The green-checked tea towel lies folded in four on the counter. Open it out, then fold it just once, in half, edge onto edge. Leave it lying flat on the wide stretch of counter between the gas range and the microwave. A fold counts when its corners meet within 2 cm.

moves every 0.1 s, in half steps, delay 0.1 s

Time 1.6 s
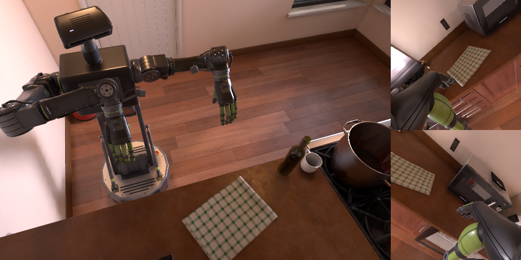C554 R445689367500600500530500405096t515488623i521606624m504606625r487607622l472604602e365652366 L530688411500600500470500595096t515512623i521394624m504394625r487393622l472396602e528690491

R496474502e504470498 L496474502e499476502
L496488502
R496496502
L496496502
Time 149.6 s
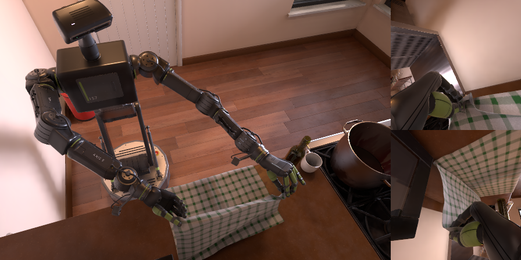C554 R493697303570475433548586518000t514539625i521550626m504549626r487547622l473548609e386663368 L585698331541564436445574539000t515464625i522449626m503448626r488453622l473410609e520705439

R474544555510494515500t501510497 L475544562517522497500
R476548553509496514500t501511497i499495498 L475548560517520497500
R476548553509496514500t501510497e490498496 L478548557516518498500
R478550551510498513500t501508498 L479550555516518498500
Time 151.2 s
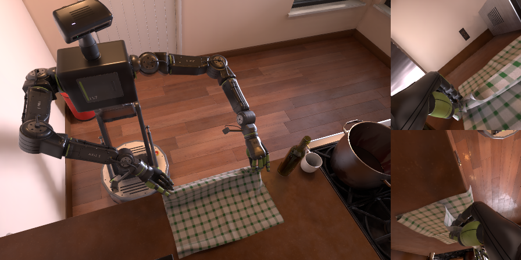C554 R479734340580517443507592538000t514539625i521551626m503549626r487547622l473548609e374669362 L571736370514588456477547586000t515464625i522449626m503448626r488453622l473410609e530689480

R490518518500494511500 L492518517510510501500
R493514516499494510500 L493514516509508503500
R493516516499494510500e509506503 L492516514509508503500
R492512514499494510500 L494512514509508503500
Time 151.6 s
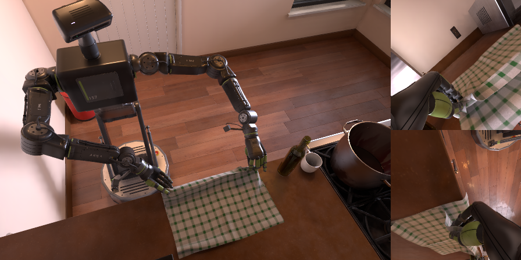C554 R478739343581524446497593537000t514539625i521551626m503549626r487547622l473548609e374670362 L569740373509592461483540590000t515464625i522449626m503448626r488453622l473410609e530689480

R492508509
R496502504500498503500
L496496501
hold
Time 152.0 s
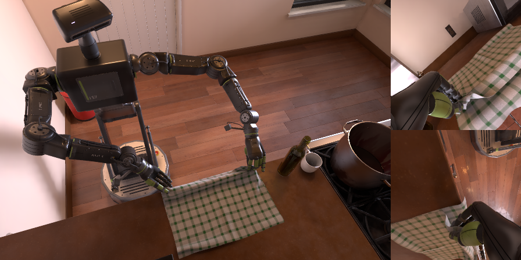C554 R477741345581528449491593537000t514539625i521550626m503549626r487547622l473548609e375671362 L569742375507593464486536592000t515464625i522449626m503448626r488453622l473410609e530689480

hold
hold
hold
R499496501 L497496500
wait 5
R497498503
R494500509 L497498503
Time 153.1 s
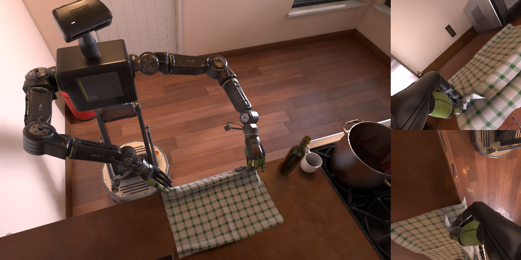C554 R478741345581528449491593537000t514539625i521550626m503549626r487547622l473548609e375671362 L569742375507593464486536592000t515464625i522449626m503448626r488453622l473410609e530689480

R492500514500498503500 L494498506
R490502516 L494500509
R490504518500498506500 L493504510
R489508523500498506500 L492508511
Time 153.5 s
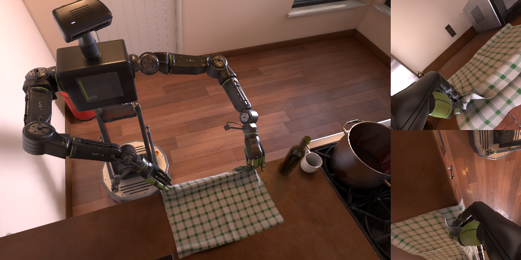C554 R477742348581529450489592537000t514539625i521550626m503549626r487547622l473548609e375670362 L569743376507593464486536592000t515464625i522449626m503448626r488453622l473410609e530689481

R490510524500496506500 L492508514
R490514521501496507500 L492512514
R490516521500496508500 L493514513
R492518517e507518501 L494516511
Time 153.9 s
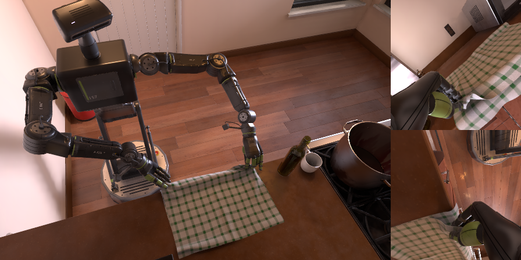C554 R475745352581534452483591537000t514539625i521550626m503549626r487547622l473548609e376670362 L567746379507593464486536592000t515464625i522449626m503448626r488453622l473410609e529688483

R493518513500498506500e501528499 L494516511
R493516510501498504500 L493516510
R496510507500498503500e503518500 L494510506
R496508504
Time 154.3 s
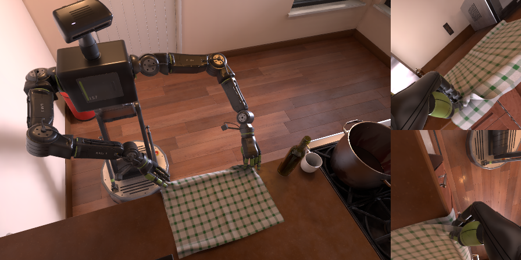C554 R474749355580537453479591537000t514539625i521550626m503549626r487547622l473548609e376674362 L567750381507593464486536592000t515464625i522449626m503448626r488453622l473410609e529689484

hold
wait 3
Rt501507498i500497499m501498499r500501500l499501500 Lt501486496i499507497m501504498r499499500l500501500
Rt501501499i500503501m501505500r500508501l499505500 Lt501497498i499497500m500495499r499491501l499502501
Rt501492499i500512501m500514500r500513501l498518501 Lt500511499i499483501m500482501r499479501l500508501
